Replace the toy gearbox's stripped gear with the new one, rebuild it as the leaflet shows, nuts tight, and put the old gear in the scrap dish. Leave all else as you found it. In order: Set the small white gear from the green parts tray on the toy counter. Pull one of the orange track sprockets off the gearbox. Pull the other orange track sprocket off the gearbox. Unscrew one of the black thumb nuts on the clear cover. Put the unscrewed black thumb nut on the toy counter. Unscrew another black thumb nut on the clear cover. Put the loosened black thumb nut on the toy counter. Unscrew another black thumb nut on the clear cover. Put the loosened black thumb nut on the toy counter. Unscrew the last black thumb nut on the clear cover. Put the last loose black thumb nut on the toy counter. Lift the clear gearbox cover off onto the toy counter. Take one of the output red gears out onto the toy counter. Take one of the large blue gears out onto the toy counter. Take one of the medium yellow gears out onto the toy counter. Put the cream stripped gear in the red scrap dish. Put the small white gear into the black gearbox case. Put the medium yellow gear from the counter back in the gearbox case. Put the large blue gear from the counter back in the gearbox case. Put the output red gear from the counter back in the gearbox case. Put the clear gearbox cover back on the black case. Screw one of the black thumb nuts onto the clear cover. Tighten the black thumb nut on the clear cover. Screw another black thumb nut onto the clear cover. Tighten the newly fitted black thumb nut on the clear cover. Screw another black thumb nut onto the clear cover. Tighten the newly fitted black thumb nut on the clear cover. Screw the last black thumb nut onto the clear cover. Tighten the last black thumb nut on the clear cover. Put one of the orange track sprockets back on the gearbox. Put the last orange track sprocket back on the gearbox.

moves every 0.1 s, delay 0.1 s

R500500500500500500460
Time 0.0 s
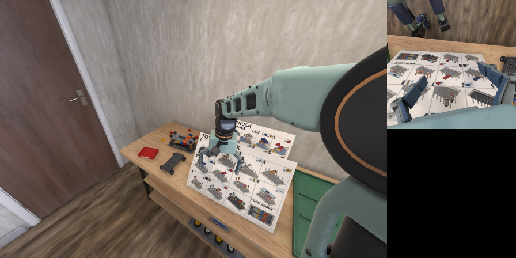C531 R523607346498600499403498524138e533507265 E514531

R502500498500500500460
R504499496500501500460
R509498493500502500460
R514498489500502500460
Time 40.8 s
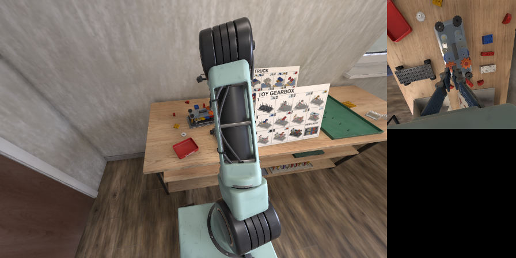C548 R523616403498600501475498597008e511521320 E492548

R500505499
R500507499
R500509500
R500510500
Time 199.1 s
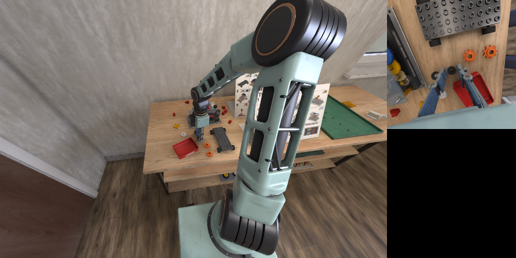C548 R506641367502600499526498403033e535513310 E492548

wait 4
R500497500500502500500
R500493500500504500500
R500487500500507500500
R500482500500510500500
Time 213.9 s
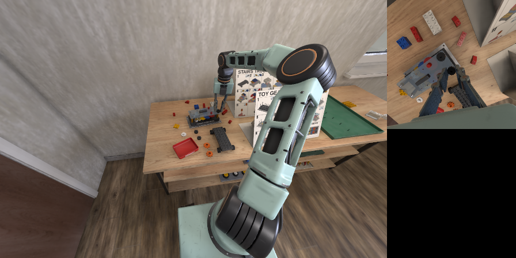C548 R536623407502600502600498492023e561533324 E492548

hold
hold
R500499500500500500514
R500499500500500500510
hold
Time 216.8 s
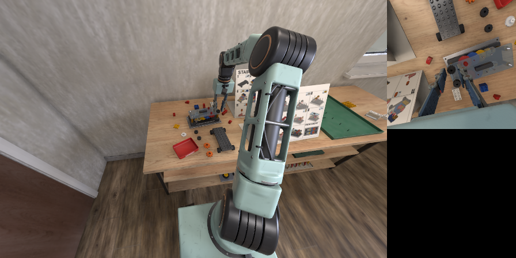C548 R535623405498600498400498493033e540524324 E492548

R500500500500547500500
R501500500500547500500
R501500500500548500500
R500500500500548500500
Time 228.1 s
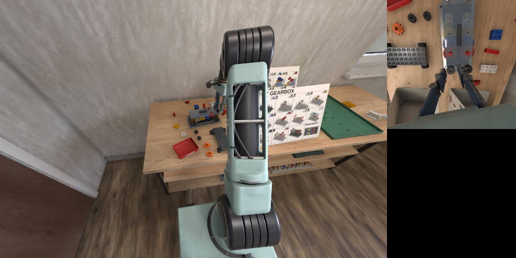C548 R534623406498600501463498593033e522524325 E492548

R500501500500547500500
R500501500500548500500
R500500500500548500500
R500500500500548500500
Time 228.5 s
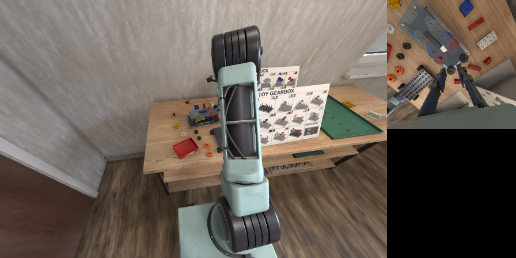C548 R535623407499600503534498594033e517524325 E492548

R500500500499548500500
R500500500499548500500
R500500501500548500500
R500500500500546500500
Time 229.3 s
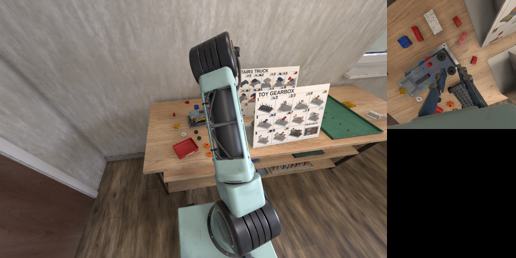C548 R536623407502600501599498487033e507528327 E492548

hold
R500501500500502500500
hold
R500500500
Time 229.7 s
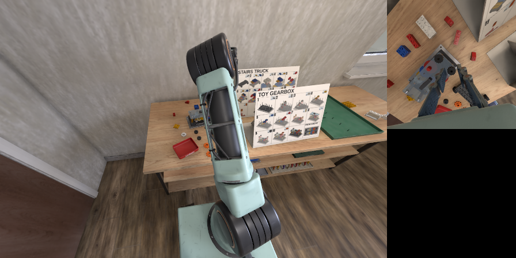C548 R536623407502600501597498474033e506529327 E492548

R500500500500499500477
hold
hold
hold
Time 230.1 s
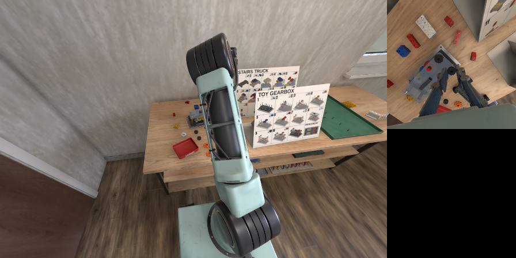C548 R536623407502600501597498475024e506529327 E492548

hold
hold
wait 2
R500500500500495500500
R500500500500489500500
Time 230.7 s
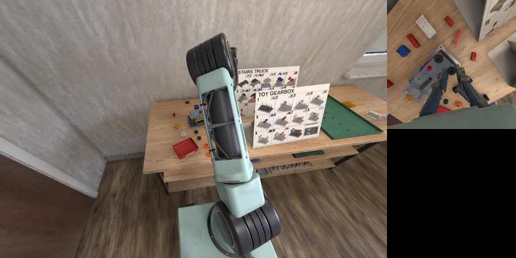C548 R536623407502600501597498475023e506529327 E492548

R500500500500481500500
R500500500500473500500
R500500500500463500500
R500500500500457500500
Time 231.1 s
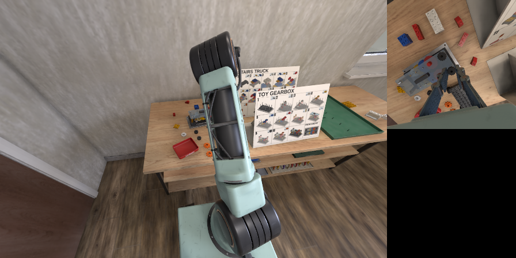C548 R536623407502600502600498503023e508528327 E492548

R501500500500454500500
R501500500500452500500
R501500500500452500500
R501500500500452500500
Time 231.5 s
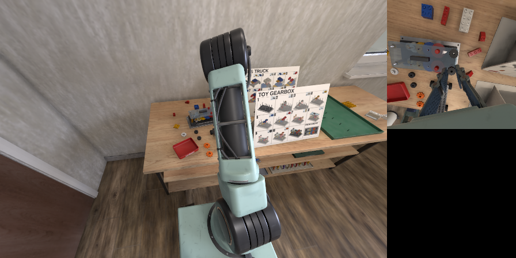C548 R535623407500600502575498566023e513526326 E492548

R502500500500452500500
R502500500500453500500
R502499500500453500500
R502499501500452500500
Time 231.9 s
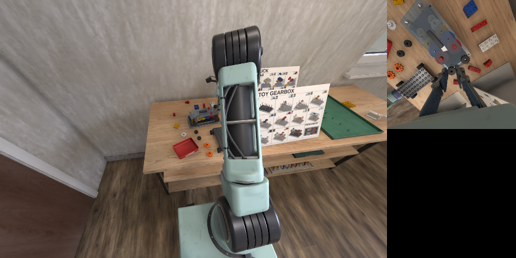C548 R534623406499600502511498599023e519524325 E492548

R501499501500453500500
R501499501500452500500
R502499502500452500500
R502499502500452500500
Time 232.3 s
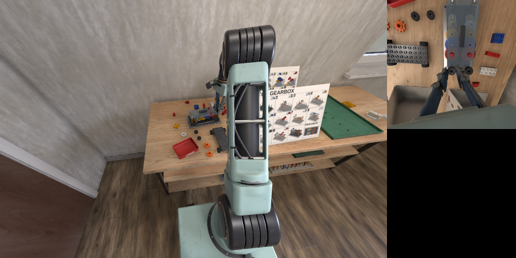C548 R534623405498600500441498581023e524523324 E492548

R501499502500452500500
R501499502501453500500
R501499503501452500500
R501499503500452500500
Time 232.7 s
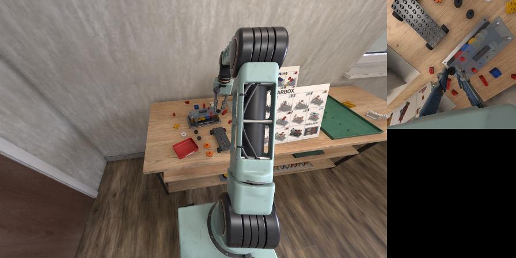C548 R534623404498600498402498521023e529523324 E492548

R500499503501453500500
R500499503501452500500
R500499503501451501500
R500499502501452501500
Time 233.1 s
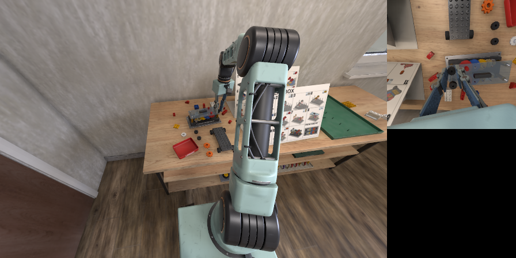C548 R535623404500600497414498450023e533524324 E492548

R499499502501453500500
R499499502500452500500
R499499502500452501500
R499499501500452501500e516503499
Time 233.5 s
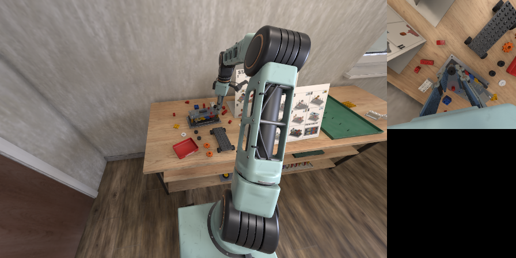C548 R536623405502600497470498405023e538524324 E492548

R499499501500452501500
R499499501500453501500
R499499501500452501500
R499499501500452501500
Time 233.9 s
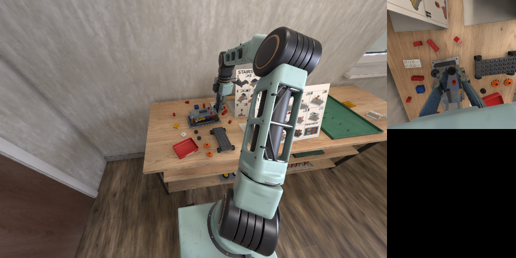C548 R537623406503600499542498409023e544525323 E492548

R499499500500453500500
R499499500500454500500
R499499500500460501500
R499499500500468501500
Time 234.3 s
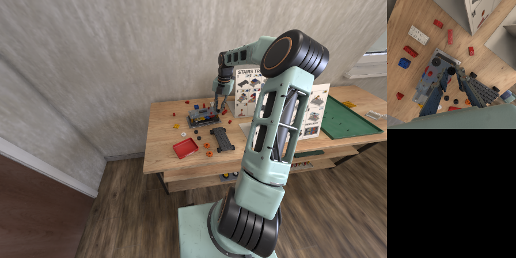C548 R536623407503600501591498459023e549527323 E492548

R500499500500477500500
R500499499500485500500
hold
hold
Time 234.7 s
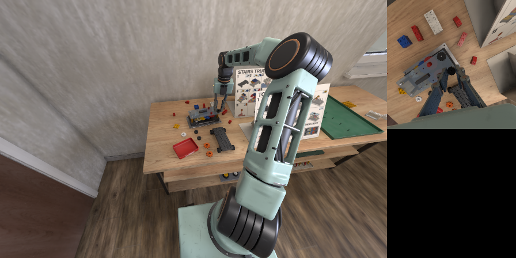C548 R536623407502600502600498496023e552528323 E492548

R500499499500500500500
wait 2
R500499499500500500514
R500499499500500500510
hold
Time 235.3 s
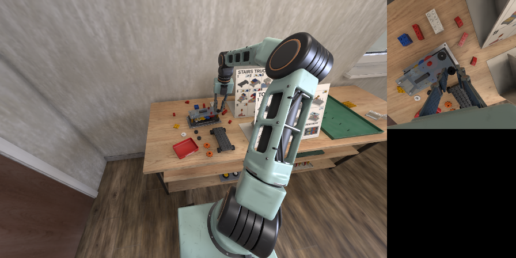C548 R536623407502600502600498497032e552528323 E492548

hold
hold
hold
R500500501500505500500
R500500501500511500500
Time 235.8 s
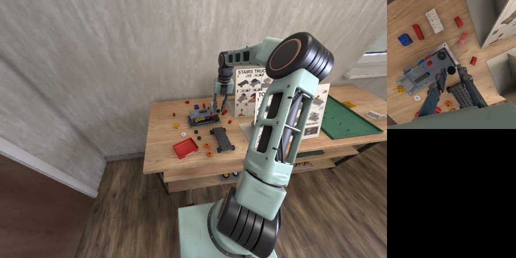C548 R536623407502600502600498496033e552528323 E492548

R500500500500519500500
R501500499500528500500
R500500499500537500500
R500501500500542500500
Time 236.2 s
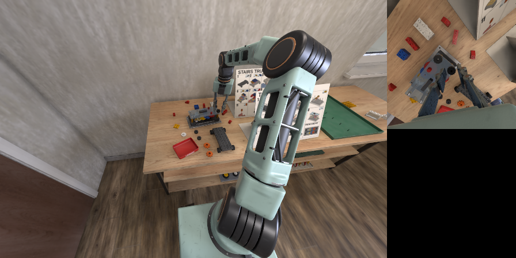C548 R536623406503600501592498461033e550527323 E492548

R500500500500546500500
R500499500500547500500
R500500500500548500500
R500500500500548500500
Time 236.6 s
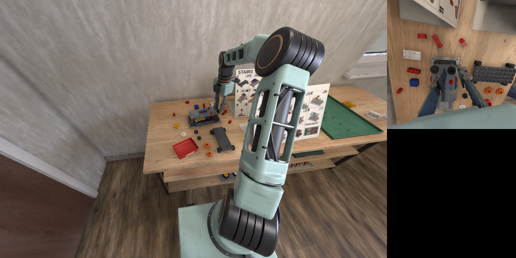C548 R537623406503600499545498411033e545525323 E492548

R500500500500548500500
R500499500500547500500
R499500501500547500500
R499500501500548500500
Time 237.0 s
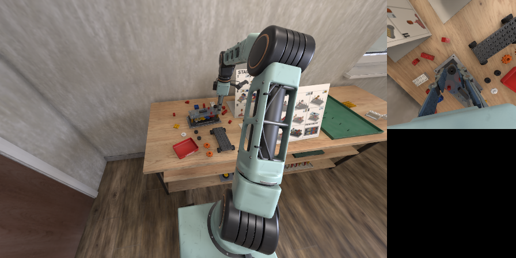C548 R536623405501600498473498404033e540524323 E492548

R500500500500547500500
R501500500500548500500
R500500500500548500500
R500500500500548500500
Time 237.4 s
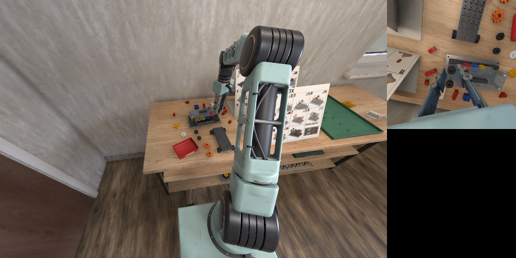C548 R535623405499600498415498447033e534523324 E492548

R500500500500547500500
R500500500500548500500
R500500500500548500500
R500500499500548500500
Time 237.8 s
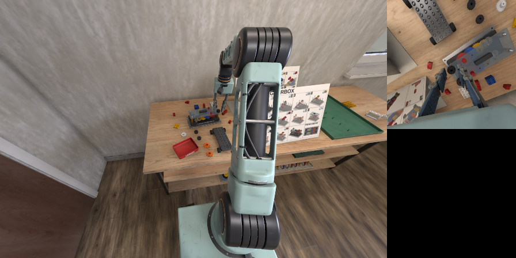C548 R535623405498600499401498517033e530523324 E492548

R500500500500548500500
R500499500500547500500
R500500500500547500500
R500500500500548500500
